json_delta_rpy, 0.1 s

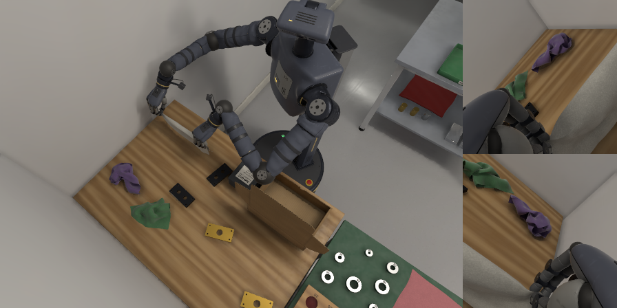R 642 -210 152, 8 5 -100, 87 49 9, 0, tips 15 45 122, 20 56 125, 4 53 124, -13 50 122, -28 52 109. L 514 19 153, 10 2 -99, -99 -13 -10, 0, tips 15 -39 124, 17 -53 126, 4 -51 126, -13 -47 121, -28 -49 109. Base. Camera 586 725 1386, -13 -43 -89, -93 37 -5

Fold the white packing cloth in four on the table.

{"right": {"position": {"x": 1.0, "y": 0.1, "z": -6.6}, "rotation": {"roll": -0.2, "pitch": 0.5, "yaw": -0.5}, "grip": 0.01}, "left": {"position": {"x": -0.1, "y": -0.2, "z": -6.1}, "rotation": {"roll": -0.2, "pitch": 0.5, "yaw": 0.5}}}
